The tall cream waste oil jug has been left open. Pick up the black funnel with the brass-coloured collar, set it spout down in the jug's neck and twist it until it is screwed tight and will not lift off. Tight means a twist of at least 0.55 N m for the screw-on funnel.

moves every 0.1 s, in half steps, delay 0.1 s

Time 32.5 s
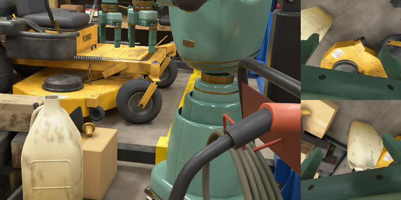C516 R462565666500600500557500418110e465489736 L494557593499600501555501417110e525506528

hold
E510500
E535500
E568500
E598500
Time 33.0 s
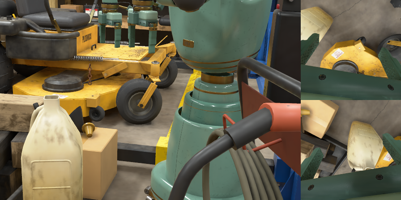C516 R462565666500600500557500418110e465489736 L494557593499600501555501417110e525506528

E614500
E611500
E588500
E554500
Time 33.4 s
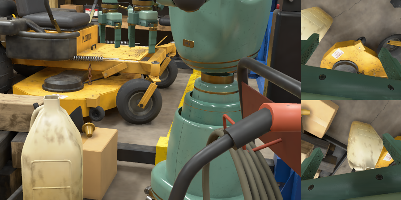C516 R462565666500600500557500418110e465489736 L494557593499600501555501417110e525506528

hold
hold
hold
hold
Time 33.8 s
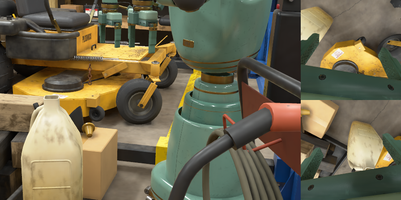C516 R462565666500600500557500418110e465489736 L494557593499600501555501417110e525506528

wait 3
R500506500e498506499 L500506500e493488496
R500518500e495516496 L500518500e484478491
R500534500501500496500e491528495 L500530500e478484489
R500546500504500495500e488538492 L500538500e476496490
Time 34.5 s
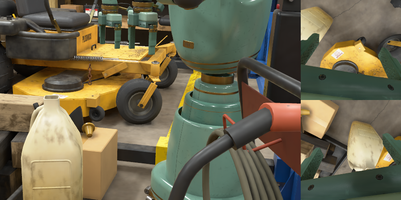C516 R462567666500600500557500418110e465491735 L494559593499600501555501417110e523504527

R500556500504500495500e488550490 L500546500501500498500e476506490
R500562500504500495500e488558490 L500550500e477514493
R502556501504500495500e488552490 L500544500e479518493
R500546500503500497500e488540492 L502536501e479518493
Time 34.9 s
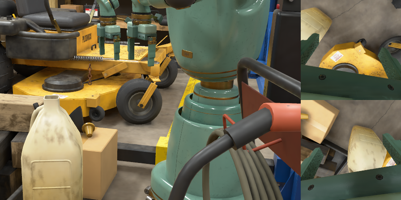C516 R461579666504600503557500418110e462501733 L494569593500600501555501417110e518506526

R502544501504500495500e488538492 L502536501e479520493
R502544501504500495500e488538492 L500536500e479520493
R502548501504500495500e488542492 L500538500e478522495
R502548501503500497500e488540492 L502538501e478522495
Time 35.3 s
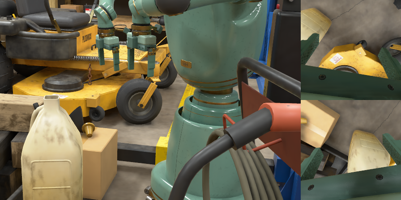C516 R461590666508600505557500418110e459510732 L494577593500600501555501417110e513510525

R502546501503500497500e488538492 L502536501e478522495
R502544501504500495500e488538492 L500536500e478522495
R502546501504500493500e488542492 L500542500503500499500e480530496
R502546501504500495500e488540492 L500542500503500497500e481538492
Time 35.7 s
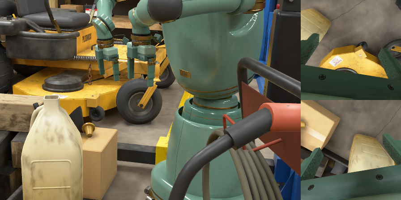C516 R462600667511599508557500418110e457519730 L494586593500600501555501417110e508515524

R504546501504500495500e486540491 L500546500504500495500e481550492
R504548501504500495500e486542491 L500552500504500495500e484560491
R501548503504500495500e486542491 L500552500504500495500e484560491
R503550503504500495500e486544491 L502552501504500495500e484562491
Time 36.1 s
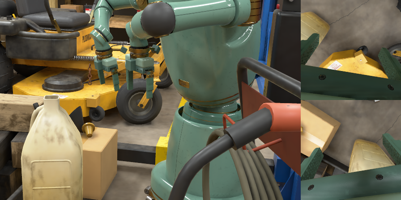C516 R462611667516598510557500418110e454528728 L493596593503600504555501417110e505525522

R506552502504500493500e485546489 L502554501504500493500e485566489
R504550501504500493500e485544489 L500554500504500493500e486564490
R501542503504500495500e486536491 L500546500504500495500e486556491
R503530503503500497500e484522491 L502534501503500497500e484546491
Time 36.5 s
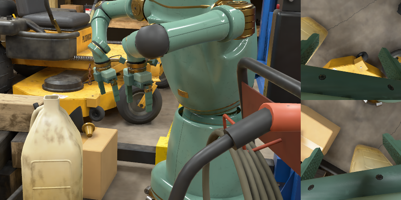C516 R463622667520597513557500418110e450538725 L493608593508599507555501417110e501539520

R504516501e487512494 L502518501e489528495
L500506500
hold
hold
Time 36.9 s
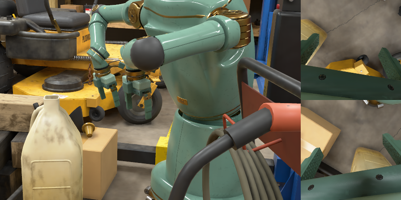C516 R463626667522596515557500418110e448541724 L493613593510599508555501417110e499545519

R500502500
hold
R498500506
R493502521500496500500
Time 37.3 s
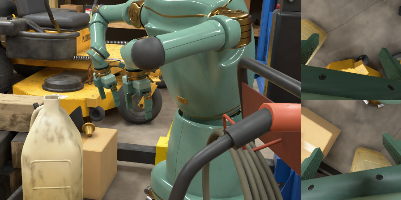C516 R463626667522596515557500418110e448541724 L493613593510599508555501417110e499546519

R489504536500492500500
R485504548500492500500
R483504553500490500500
R480504559498488499500
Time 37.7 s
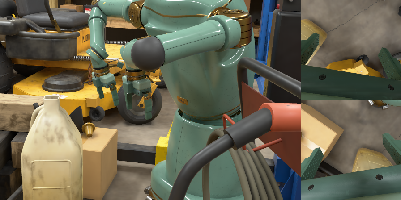C516 R461627674521596516560500420110e447531724 L493613593510599508555501417110e499546519

R478504564498488499500
R477504568499488502500
R476506570499486502500
R476506572500486500500
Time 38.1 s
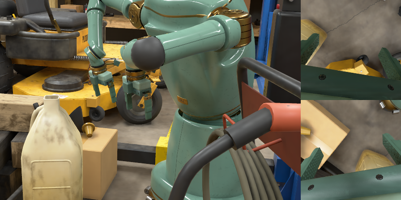C516 R456628688520597517567499426110e446517721 L493613593510599508555501417110e499546519

R475506574500486500500
R476506576500486500500
R476506578499484502500
R478506579501484503500
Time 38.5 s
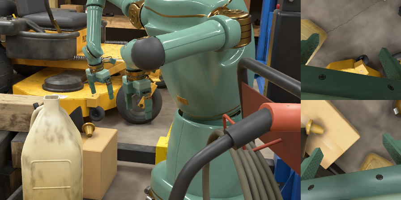C516 R451630704518597518575499434110e446510719 L493613593510599508555501417110e499546519

R478506577502486501500
R477508575500486500500
R476508570500486500500
R477506566499486502500
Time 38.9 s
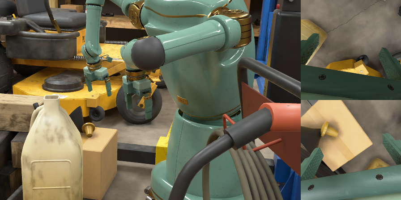C516 R446632720515597520582499442110e446508718 L493613593510599508555501417110e499546519

R479504562499488502500
R480504559500490500500
R482504553500490500500
R483504547500490500500
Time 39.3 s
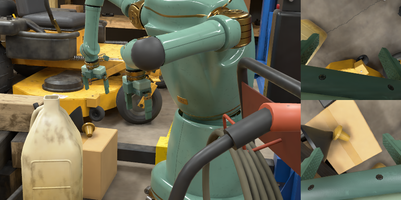C516 R441633734513597520587499450110e445509718 L493613593510599508555501417110e499546519

R487504536499492502500
hold
R500498506
hold
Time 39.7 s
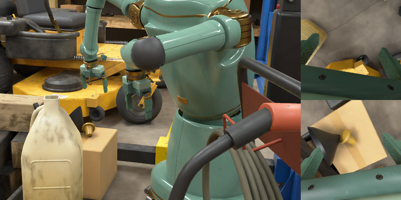C516 R439634741511597521589499455110e447511720 L493613593510599508555501417110e499546519

hold
E505498
E524491
E554480
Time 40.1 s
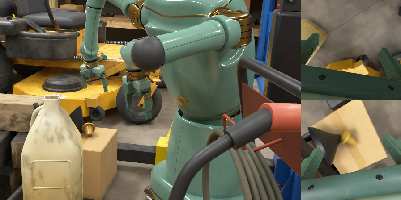C516 R439634742511597521589499455110e447511720 L493613593510599508555501417110e499546519

E588467
E616456
E634449
E638447
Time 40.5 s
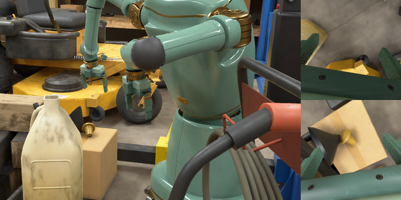C516 R439634742511597521589499455110e447511720 L493613593510599508555501417110e499546519

E628451
E604460
R500500500 E569474
hold
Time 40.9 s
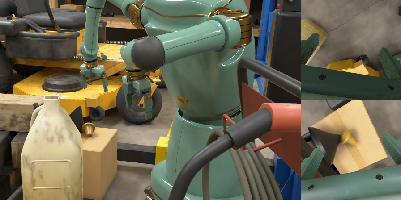C516 R439634742511597521589499455110e447511720 L493613593510599508555501417110e499546519

hold
hold
hold
hold
hold
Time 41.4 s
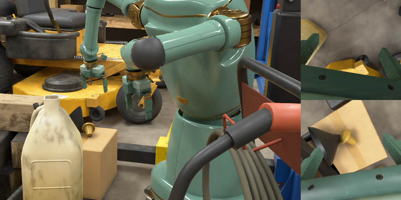C516 R439634742511597521589499455110e447511720 L493613593510599508555501417110e499546519

hold
E493500
E476501
E449503
E419505
E391506
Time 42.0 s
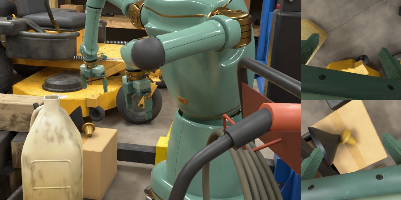C516 R439634742511597521589499455110e447511720 L493613593510599508555501417110e499546519

E367507
E349508
E338509
E332510
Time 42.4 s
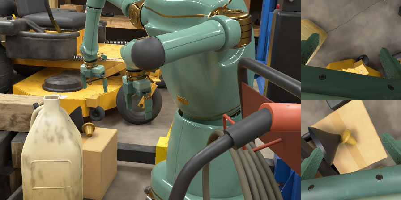C516 R439634742511597521589499455110e447511720 L493613593510599508555501417110e499546519

E334509
E345509
E363508
E385506
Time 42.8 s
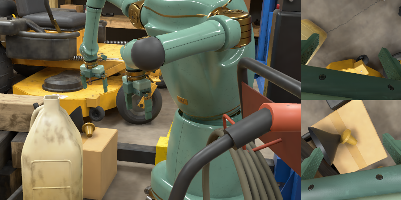C516 R439634742511597521589499455110e447511720 L493613593510599508555501417110e499546519

E413505
E444503
hold
hold
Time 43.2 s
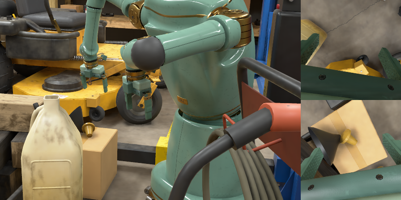C516 R439634742511597521589499455110e447511720 L493613593510599508555501417110e499546519

hold
hold
hold
hold
R500500500500500500497
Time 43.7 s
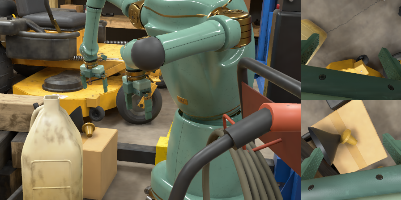C516 R439634742511597521589499455110e447511720 L493613593510599508555501417110e499546519

R501506502499494503500
R499514503497490504497
R499518503495486507500
R497520504495484507497
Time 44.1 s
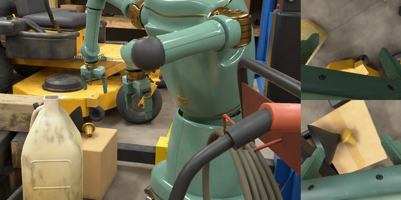C516 R438636742509598520591500459104e447512720 L493613593510599508555501417110e499546519

R497522504495482507500
R497524506494480510497
R497528506492478511500
R498530505492478511497
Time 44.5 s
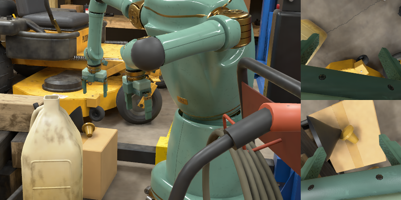C516 R438642743499599516596505473098e448516722 L493613593510599508555501417110e499546519

R497530506493478513500
R496532505492476514500
R495530503492476511500
R496526505494478510500
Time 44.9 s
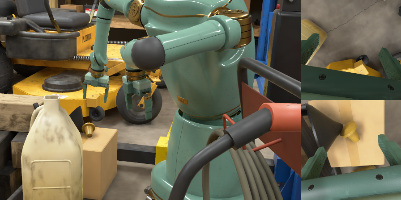C516 R438649744489599509599512489095e456523729 L493613593510599508555501417110e499546519

R497520504495484507500
R498510501497492504497
hold
hold
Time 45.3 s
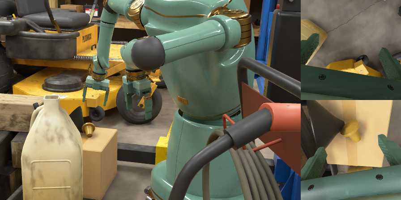C516 R437652745484599505599516498095e461529732 L493613593510599508555501417110e499546519

hold
R502498499
hold
hold
hold
